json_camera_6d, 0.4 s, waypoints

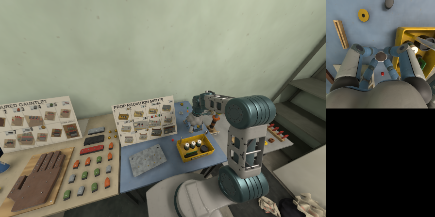R 212 149 795, 0 73 68, -48 60 -64, 30, tips 0 -24 157, 25 0 158, 0 26 158, -24 0 158. Base. Camera 724, 0 -74 -68
{"arm": {"position": [0.212, 0.149, 0.795], "rotation": [0.875, 0.329, -0.354, -0.483, 0.597, -0.640], "gripper": 0.030, "thumb": [0.000, -0.024, 0.157], "index": [0.025, 0.000, 0.158], "middle": [0.000, 0.026, 0.158], "ring": [-0.024, 0.000, 0.158]}, "base": [0.000, 0.000, 0.000]}

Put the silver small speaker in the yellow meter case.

{"arm": {"position": [0.212, 0.159, 0.709], "rotation": [0.876, 0.327, -0.355, -0.483, 0.594, -0.643], "gripper": 0.016, "thumb": [0.000, -0.016, 0.154], "index": [0.013, 0.000, 0.152], "middle": [0.000, 0.014, 0.152], "ring": [-0.012, 0.000, 0.152]}, "base": [0.000, 0.000, 0.000]}
